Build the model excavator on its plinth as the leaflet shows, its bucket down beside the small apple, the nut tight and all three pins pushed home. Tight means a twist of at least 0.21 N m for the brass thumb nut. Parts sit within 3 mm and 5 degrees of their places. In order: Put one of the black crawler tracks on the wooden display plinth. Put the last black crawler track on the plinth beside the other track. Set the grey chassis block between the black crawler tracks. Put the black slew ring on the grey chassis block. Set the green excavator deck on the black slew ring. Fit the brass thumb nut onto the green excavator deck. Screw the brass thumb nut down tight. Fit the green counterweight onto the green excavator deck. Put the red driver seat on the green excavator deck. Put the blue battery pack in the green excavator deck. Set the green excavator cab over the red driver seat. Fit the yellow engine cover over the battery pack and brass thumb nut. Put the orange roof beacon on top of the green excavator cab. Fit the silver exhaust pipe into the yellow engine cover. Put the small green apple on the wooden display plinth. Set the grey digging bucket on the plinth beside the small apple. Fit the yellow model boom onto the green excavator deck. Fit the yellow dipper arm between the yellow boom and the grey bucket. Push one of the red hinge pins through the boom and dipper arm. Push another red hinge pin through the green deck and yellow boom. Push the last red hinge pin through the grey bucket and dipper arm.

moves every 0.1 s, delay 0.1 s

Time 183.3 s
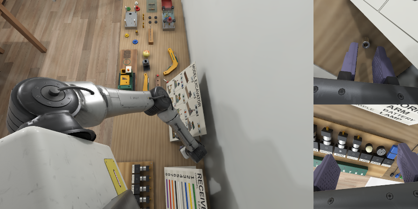C569 R509684171499600498551499414094e441623130 L544723266487597520584500554027e500635306 E561569

hold
L500503500
L499506500
L499509499
L500512500
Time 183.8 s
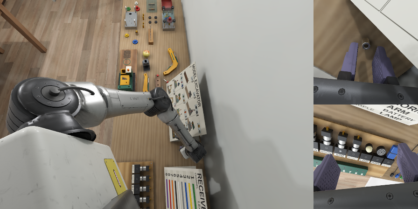C569 R509684171499600498551499414094e441623130 L543725266487597520584500554027e499636304 E561569

L500514500
L500514500
L499511500
L500507500
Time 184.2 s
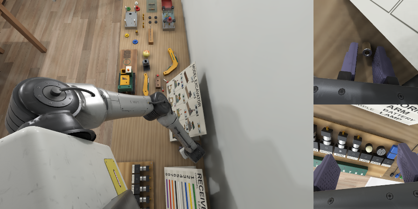C569 R509684171499600498551499414094e441622130 L543731266487597520584500554027e499638300 E561569

hold
L500501500
hold
L500500500
L500500500500501500473
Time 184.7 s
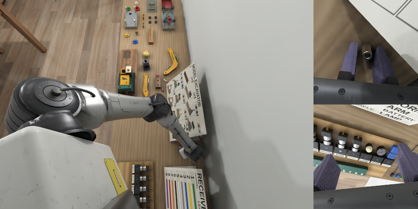C569 R509684171499600498551499414094e441623130 L543732266487597520584500554027e499638299 E561569

hold
L500500500500500500500
hold
hold
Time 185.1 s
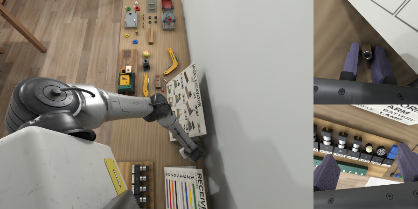C569 R509684171499600498551499414094e441622130 L543732266487597520584500554014e499638299 E561569

hold
hold
hold
L500500500
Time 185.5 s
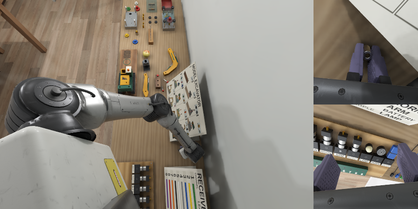C569 R509684171499600498551499414094e441623130 L543731266487597520584500554012e499638300 E561569

L500497500
L500493500
L498487501e502494513
L494482500
L487479500
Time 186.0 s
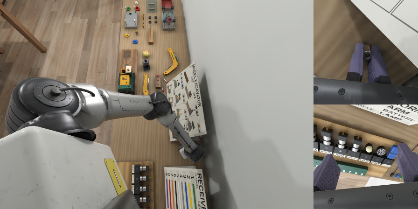C569 R509684171499600498551499414094e441623130 L542726266487597520584500554012e499636305 E561569

L480479499
L474481500
L470482500
L466483499
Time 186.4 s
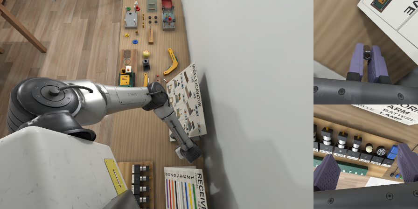C569 R509684171499600498551499414094e441622130 L533718266487597520584500554012e494634315 E561569

L465482499
L464481505500499501500
L463481513500497501500e479492527
L461483527500495500500e472487534
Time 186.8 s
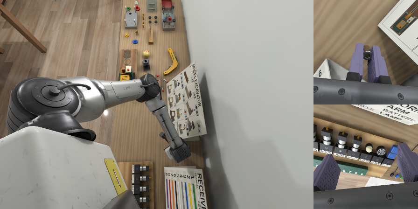C569 R509684171499600498551499414094e441622130 L518710267487597520584500555012e485633325 E561569

L462484539500494500500e465483539
L463487548500493501500e459479541
L465489553500492501500e456475540
L466491556500492500500e453471537
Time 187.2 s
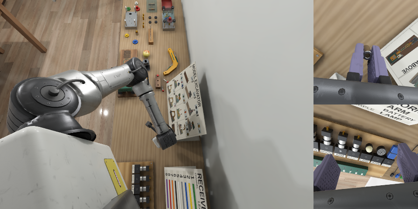C569 R509684171499600498551499414094e441623130 L502703284485597518578500562012e468624342 E561569

L466491557500492500500e452468533
L466491557500491500500e452466528
L467491557500491500500
L467491557501492500500
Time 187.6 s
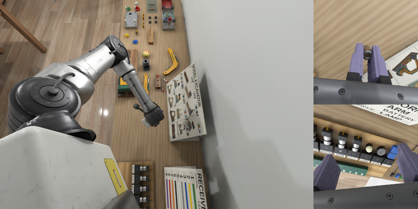C569 R509684171499600498551499414094e441622130 L487699309483597516569500572012e447609355 E561569

L466491556501492501500
L467491556500492501500
L467491557500492500500
L467491557500492500500
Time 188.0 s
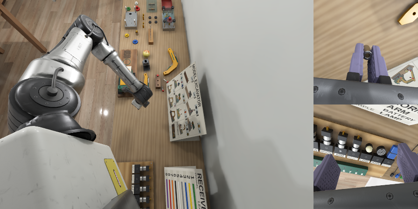C569 R509684171499600498551499414094e441622130 L472695334480597514560501580012e427594359 E561569

L467492555500492500500
L470495551501492500500
L473500546501493500500
L479506536500494500500
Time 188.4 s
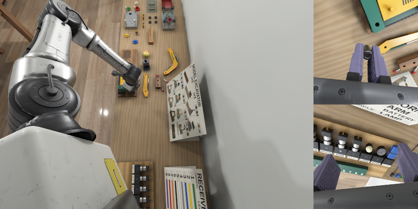C569 R509684171499600498551499414094e441622130 L458693357479597512550500587012e416584359 E561569

L485510525500496500500
L492511514500498500500
L497509506
L500505502
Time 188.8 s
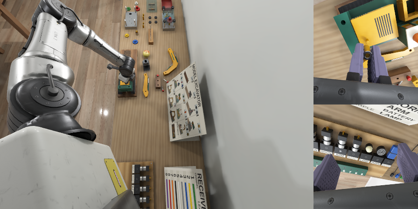C569 R509684171499600498551499414094e441622130 L453697367478597510545501589012e416585358 E561569

L500502500
hold
hold
hold
L500502500
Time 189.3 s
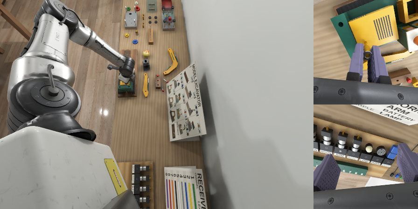C569 R509684171499600498551499414094e441622130 L453698367478597510545500589012e417585359 E561569

L500505500
L500506500e507502502
L500505500e506501502
L501505500
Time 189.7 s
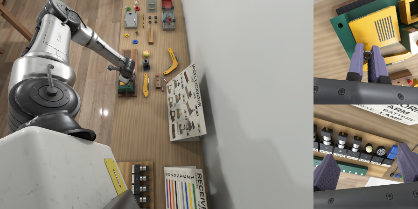C569 R509684171499600498551499414094e441623130 L453699367478597510545501589012e419586359 E561569

L501507500
L501509500
L500500500
hold
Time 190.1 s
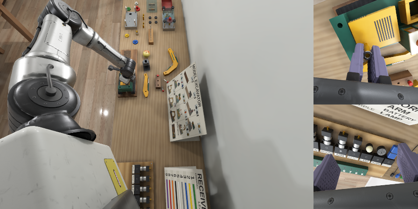C569 R509684171499600498551499414094e441623130 L453699367478597511545501589012e419586359 E561569

L500501500
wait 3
L500500500
L500499500
L501499500
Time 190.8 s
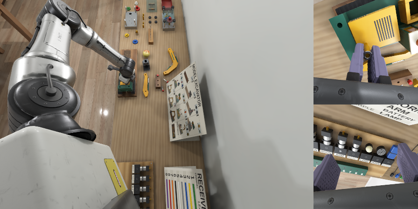C569 R509684171499600498551499414094e441622130 L453699367478597510545500589012e418586359 E561569

hold
L501501500
L500503500501500499500
L500505499
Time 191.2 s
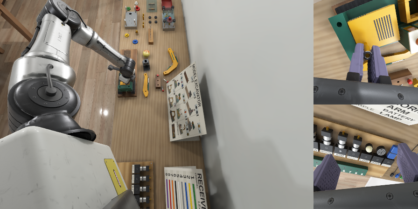C569 R509684171499600498551499414094e441622130 L453699367479597511545500589012e418586359 E561569

L500507499500500500500
L500509499
L500500499
hold
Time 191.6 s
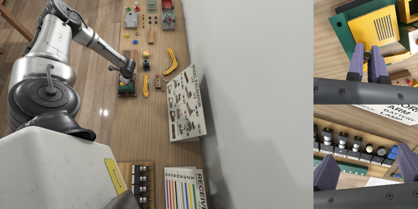C569 R509684171499600498551499414094e441623130 L453699367478597511545500589012e419586359 E561569

hold
hold
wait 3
L499499500
hold
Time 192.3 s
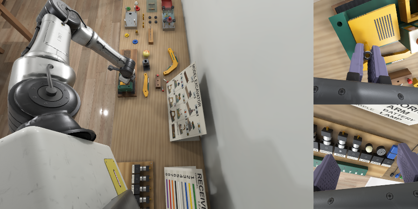C569 R509684171499600498551499414094e441622130 L453699367479597511545500589012e418586359 E561569

hold
L500501501
L500503501
L500505500
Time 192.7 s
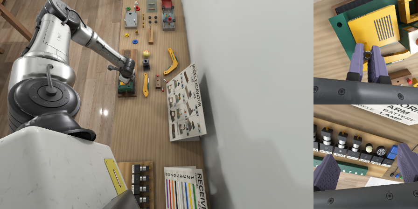C569 R509684171499600498551499414094e441622130 L453699367479597511545500589012e418586359 E561569

L500507500
L500509499
L500500499
hold
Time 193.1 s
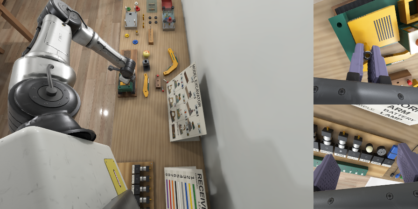C569 R509684171499600498551499414094e441623130 L453699367479597511545500589012e418586359 E561569

hold
hold
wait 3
L500499501
hold
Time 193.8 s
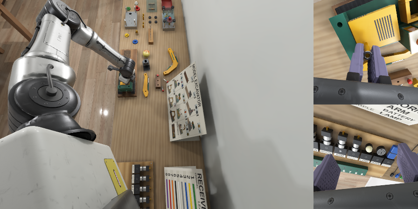C569 R509684171499600498551499414094e441622130 L453699367479597511545500589012e418586359 E561569

L499499501
L499501500
L499503500
L500505500
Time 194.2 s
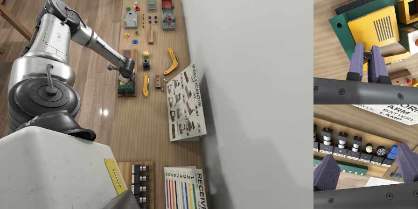C569 R509684171499600498551499414094e441622130 L452699367479597511545500589012e418586359 E561569

L500506500
L500508500
L501507500
L501505500
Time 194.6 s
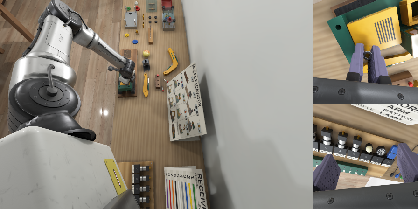C569 R509684171499600498551499414094e441622130 L452702367479597511545500589012e419587359 E561569

L501505500
L501505500
hold
hold
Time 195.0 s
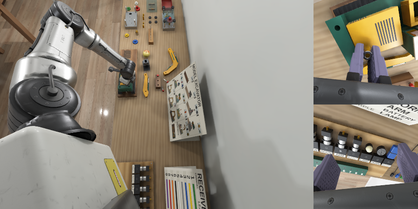C569 R509684171499600498551499414094e441622130 L452703367478597511545500589012e420588359 E561569

L500500500500500500500
hold
hold
hold
L501500500500500500511
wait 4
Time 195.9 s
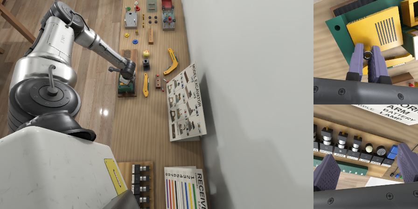C569 R509684171499600498551499414094e441622130 L453703367478597511545500589021e420588359 E561569

hold
hold
L500498500499500499500
L500494500
L500486500
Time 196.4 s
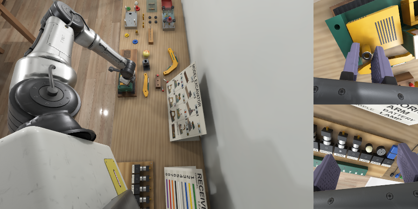C569 R509684171499600498551499414094e441622130 L453702367479597510545500589023e419587359 E561569

L500478500
L500472500
L500471500
L499477500
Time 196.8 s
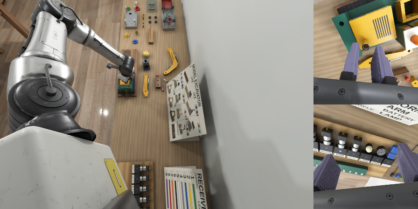C569 R509684171499600498551499414094e441622130 L453692367479597511545500589023e413580358 E561569

L500485500
L500493500
hold
hold
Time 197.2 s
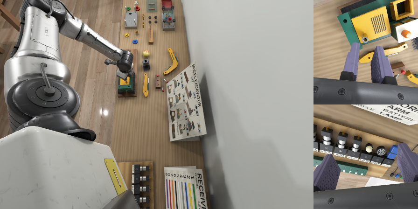C569 R509684171499600498551499414094e441622130 L452686367479597510545500589023e411578358 E561569

hold
B501502501
B505509504
B509518508
B514526512
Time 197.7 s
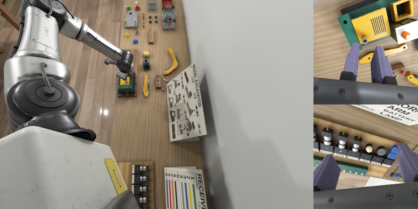C569 R506685172499600498552499414094e439624133 L448688368479597510544500590023e406579360 E561569

B518534516
B522541519
B527546521
B530551524
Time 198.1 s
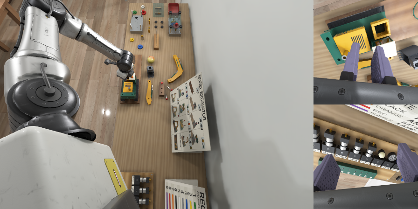C569 R511685179499600498552499415094e444623140 L450687374478597510543500590023e409578367 E561569

B533555526
B536556527
B537556527
B538555528
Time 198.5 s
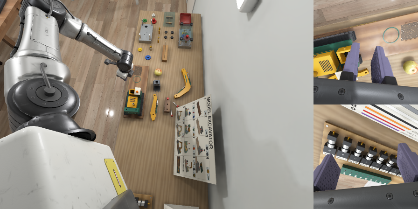C568 R508684182499600498552499415094e441623143 L447687377479597510544500590023e405578370 E561569

B539553527
B538550526
B537546524
B534541522
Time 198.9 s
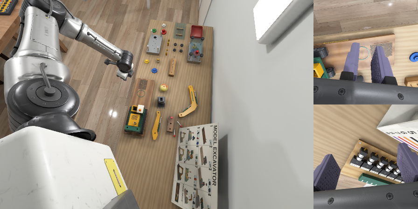C569 R511687182499600498553499415094e445625142 L449689376478597510543500590023e407581368 E561569

B530535518
B525528515
B519522512
B513515508
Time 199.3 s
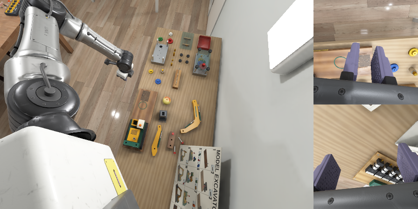C568 R514684174499600498552499415094e446623131 L453686369479597510543500590023e412578358 E561569

B507507504
hold
hold
hold
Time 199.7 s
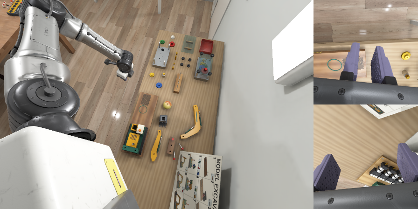C568 R505684172499600498550499413094e436622132 L451686368479597511546500589023e409577360 E561569

hold
hold
hold
L506503497500499499540
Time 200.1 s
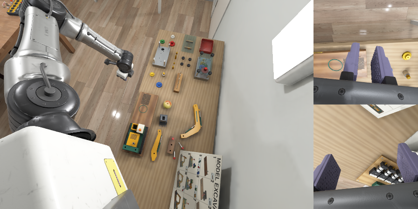C568 R505684172499600498550499413094e437622132 L451686369479597511546500589023e409577360 E561569

L513507494500499499540
L524512489499498498540
L534517485499497496540
L543521481499496495540
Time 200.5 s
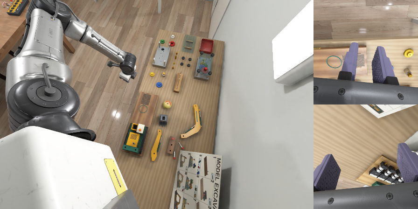C568 R505684172499600498550499413094e437622132 L460691364482598509543500590039e416583361 E561569

L548524478498495495540
L551525476498495495500
L551525476498495494500
L551525476498495494500e539529495
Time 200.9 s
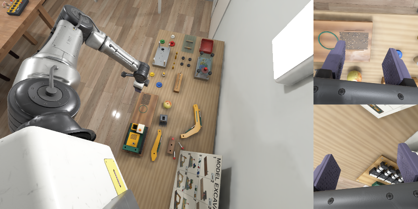C568 R505684172499600498550499413094e437622132 L479700356488599506537499593064e431597361 E561569

L550525477498495495500e540528492
L549523478498495495500e538527490
L544522480499496495500
L537519483499497496500
